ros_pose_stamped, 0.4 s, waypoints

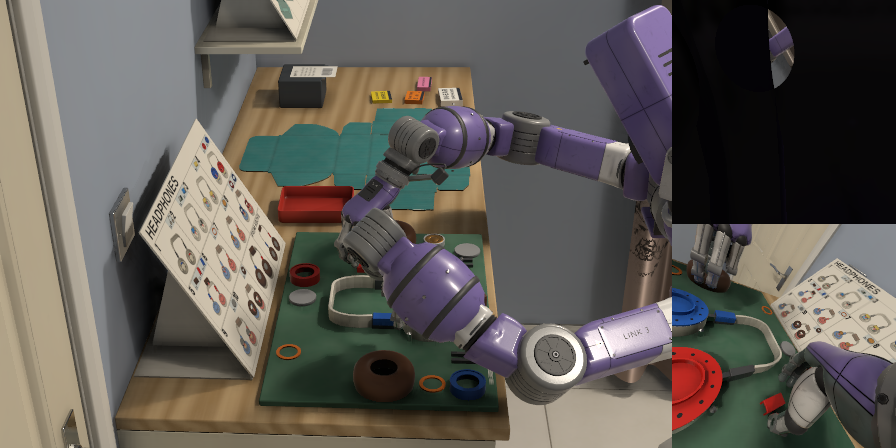R 629 -115 48, 5 -2 -100, 78 63 3, 47, tips 15 16 124, 23 78 125, 7 78 125, -10 40 66. L 560 119 79, 0 -2 -100, 23 97 -2, 30, tips 15 -24 124, 24 -70 125, 6 -70 125, -10 -41 66. Base. Camera 537 1467 988, 8 -87 -48, -100 -8 -3
right_pose: {position: {x: 0.6286, y: -0.1153, z: 0.0482}, orientation: {x: 0.432, y: 0.902, z: 0.003, w: 0.028}}
right_gripper: {position: 0.0474}
right_thumb: {thumb_x: 0.0151, thumb_y: 0.0156, thumb_z: 0.1245}
right_index: {index_x: 0.0235, index_y: 0.0779, index_z: 0.1254}
right_middle: {middle_x: 0.0067, middle_y: 0.0780, middle_z: 0.1254}
right_ring: {ring_x: -0.0101, ring_y: 0.0404, ring_z: 0.0660}
left_pose: {position: {x: 0.5597, y: 0.1189, z: 0.0785}, orientation: {x: 0.115, y: 0.993, z: -0.011, w: 0.003}}
left_gripper: {position: 0.0305}
left_thumb: {thumb_x: 0.0151, thumb_y: -0.0242, thumb_z: 0.1241}
left_index: {index_x: 0.0240, index_y: -0.0695, index_z: 0.1249}
left_middle: {middle_x: 0.0061, middle_y: -0.0699, middle_z: 0.1253}
left_ring: {ring_x: -0.0098, ring_y: -0.0406, ring_z: 0.0660}
base: {forward: 0.0000, left: 0.0000, turn_left: 0.000}

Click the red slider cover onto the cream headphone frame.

right_pose: {position: {x: 0.6290, y: -0.1150, z: 0.0467}, orientation: {x: 0.213, y: 0.977, z: 0.016, w: 0.014}}
right_gripper: {position: 0.0478}
right_thumb: {thumb_x: 0.0144, thumb_y: 0.0155, thumb_z: 0.1245}
right_index: {index_x: 0.0234, index_y: 0.0780, index_z: 0.1254}
right_middle: {middle_x: 0.0067, middle_y: 0.0781, middle_z: 0.1254}
right_ring: {ring_x: -0.0101, ring_y: 0.0406, ring_z: 0.0655}
left_pose: {position: {x: 0.5322, y: 0.1662, z: 0.0802}, orientation: {x: 0.159, y: 0.987, z: -0.006, w: 0.001}}
left_gripper: {position: 0.0307}
left_thumb: {thumb_x: 0.0152, thumb_y: -0.0241, thumb_z: 0.1241}
left_index: {index_x: 0.0241, index_y: -0.0696, index_z: 0.1248}
left_middle: {middle_x: 0.0061, middle_y: -0.0695, middle_z: 0.1252}
left_ring: {ring_x: -0.0098, ring_y: -0.0406, ring_z: 0.0661}
base: {forward: 0.0000, left: 0.0001, turn_left: 0.000}
